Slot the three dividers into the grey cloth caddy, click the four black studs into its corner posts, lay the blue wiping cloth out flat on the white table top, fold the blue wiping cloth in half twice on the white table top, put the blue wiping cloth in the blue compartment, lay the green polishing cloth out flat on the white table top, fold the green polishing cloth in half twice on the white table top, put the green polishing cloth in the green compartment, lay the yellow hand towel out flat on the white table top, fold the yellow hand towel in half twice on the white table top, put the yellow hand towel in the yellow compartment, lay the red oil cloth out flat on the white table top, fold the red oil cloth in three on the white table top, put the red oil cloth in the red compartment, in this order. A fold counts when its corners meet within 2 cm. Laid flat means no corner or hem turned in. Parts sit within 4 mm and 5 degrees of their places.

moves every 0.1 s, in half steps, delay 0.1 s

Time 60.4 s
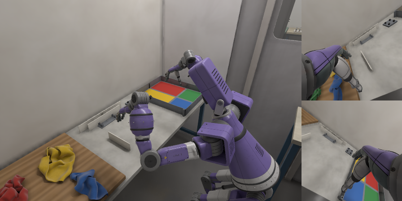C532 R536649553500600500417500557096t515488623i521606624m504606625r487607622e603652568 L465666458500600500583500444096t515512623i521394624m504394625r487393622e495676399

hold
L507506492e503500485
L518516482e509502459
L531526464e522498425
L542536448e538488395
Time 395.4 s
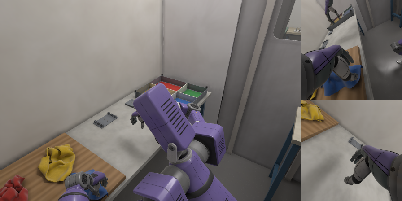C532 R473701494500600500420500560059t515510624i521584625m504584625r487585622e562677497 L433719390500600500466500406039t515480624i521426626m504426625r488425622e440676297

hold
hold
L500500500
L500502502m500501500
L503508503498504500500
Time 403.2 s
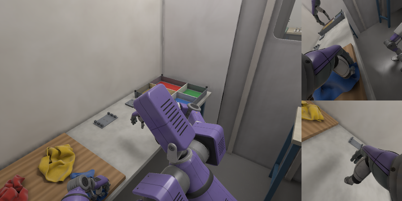C532 R473701494500600500420500560059t515510624i521584625m504584625r487585622e562678497 L434731392500600500453500412006t517457619i521439623m504434623r488432622e438682301

Li500490503m500496503
Lt499508502i500493502
Lt500502501i500500501m500502501r500504500
Lt500498500i500501500m500501500r500507500
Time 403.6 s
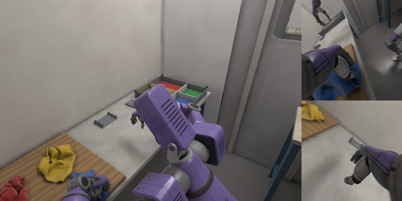C532 R474701494500600500420500560059t515510624i521584625m504584625r487585622e562678497 L434730392500600500453500412026t515473624i521431625m504431626r488430622e439682301

Lt501491499i500505499m500503499
Lt502485496i500509497m500505498
Lt502486496
Lt502481493i499511497m500506498r500502500
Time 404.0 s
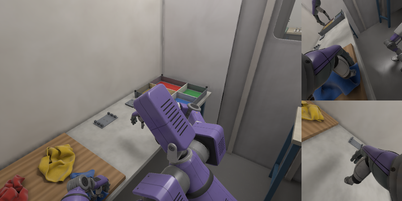C532 R473701494500600500420500560059t515510624i521584625m504584625r487585622e562678497 L434730392500600500453500412011t516463622i521438624m504435624r488437622e439682301

Lt502484493i499509497m500506498
Lt502483492i500510496m500507498
Lt503480490i500513495m500506498r500502500
Lt503480490i500514495m500505499r500502500
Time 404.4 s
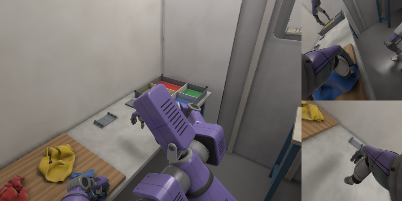C532 R473701494500600500420500560059t515510624i521584625m504584625r487585622e562678497 L434731392500600500453500412000t516455619i521441623m504441622r488439622e439682301

Lt503479490i499516495m500505499r500503500
Lt503479489m500506498
Lt503478488i498518493m500507498r500503500
Li498518493m501507498r500503500
Lt504477488m501507498
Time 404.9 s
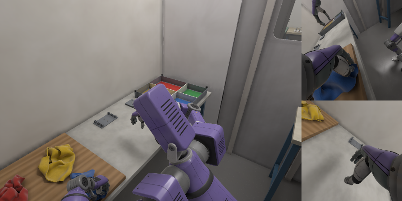C532 R474701494500600500420500560059t515510624i521584625m504584625r487585622e562678497 L434730392500600500453500412000t515453620i521442624m504443623r488442622e438682301

Li500519492m501507497
Lt505476487m500508497r500502500
Li499520492
Lm500509496
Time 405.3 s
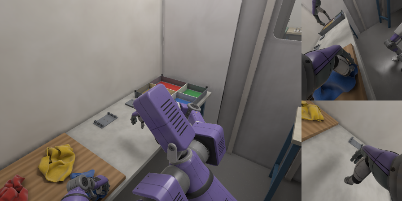C532 R473701494500600500420500560059t515510624i521584625m504584625r487585622e562678497 L433730392500600500453500412000t516453620i524443624m504443624r488445622e438682301

Lm501509496r500501499
Lt504476487
Lt504476486r500501500
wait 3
L496492501500498500500
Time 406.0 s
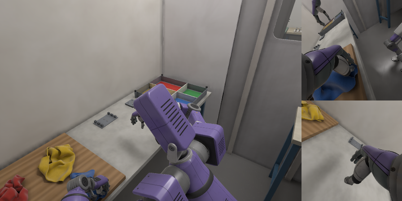C532 R474701494500600500420500560059t515510624i521584625m504584625r487585622e562678497 L434730392500600500453500412000t515453620i522443625m504443624r488446622e439682301

L495476503500494500500
L490454508500490500500i497519491
L488440511500488500500m501509496
L487434513500486502500i499520491e492480508
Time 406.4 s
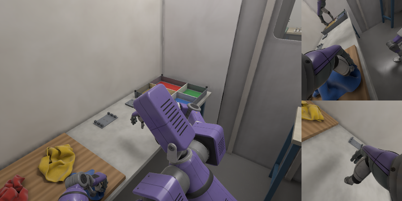C532 R473701494500600500420500560059t515510624i521584625m504584625r487585622e562678497 L432723393500600500458500409000t513453620i518442625m504442624r488447622e438680301

L487436513500486500500
L488438511500488500500
L488438511500488500500m500511495
L487436513506484499500
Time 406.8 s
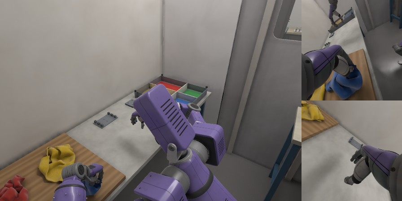C532 R473701494500600500420500560059t515510624i521584625m504584625r487585622e562678497 L429709395500600500467500406000t512453620i517442625m505442625r488447622e436677303

L485436518510482500500
L486432520516482500500
L488428521522480499500
L490428519526478498500e507482486
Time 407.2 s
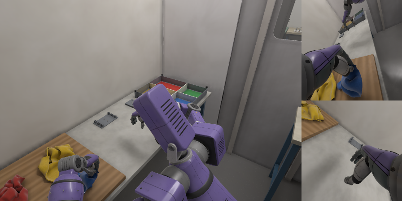C532 R473701494500600500420500560059t515510624i521584625m504584625r487585622e562678497 L426695400500600510480509402000t512453620i517442625m504442625r488447622e435674305

L492430520526480498500
L493430522524480499500
L489430525524478499500
L487430525524478499500
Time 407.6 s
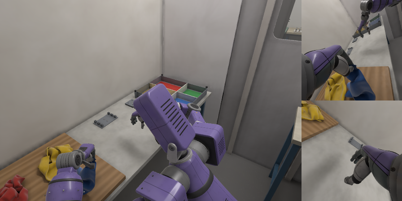C532 R473701494500600500420500560059t515510624i521584625m504584625r487585622e562677497 L424679405498596528496528404000t512453620i517442625m504442625r488447622e436671303

L489432523524480499500
L491432525524480499500
L496432528527478500500t507475486e497486505
L501432531525480503500
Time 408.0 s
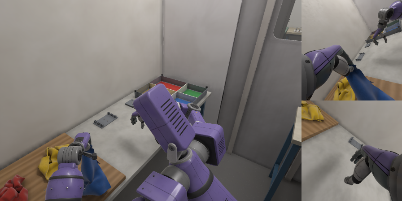C532 R473701494500600500420500560059t515510624i521584625m504584625r487585622e562677497 L422663411493589544512545411000t512453620i517442625m504442625r488447622e435669305

L505430534522482505500
L507428539522484507500
L509428541522484507500
L511432539522482507500
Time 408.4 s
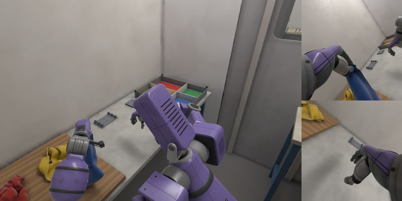C532 R473701494500600500420500560059t515510624i521584625m504584625r487585622e562677497 L422648420483580557521560422000t512453620i517442625m504442625r488447622e432666310

L511432539525482509500
L512432543523484509500
L512432544522484507500e485476561
L509442539518486506500
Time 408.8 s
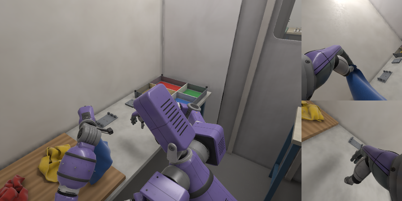C532 R473701494500600500420500560059t515510624i521584625m504584625r487585622e562677497 L424632429471568567526573437000t512453620i517442625m504442625r488447622e428663321

L504460526513490503500
L501478512507494503500
L501494504502498502500
L500500500
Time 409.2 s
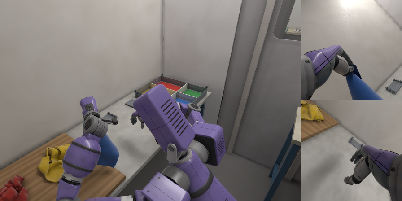C532 R473701494500600500420500560059t515510624i521584625m504584625r487585622e562678497 L425624434465562570528578444000t512453620i517442625m504442625r488447622e427659330

hold
hold
hold
hold
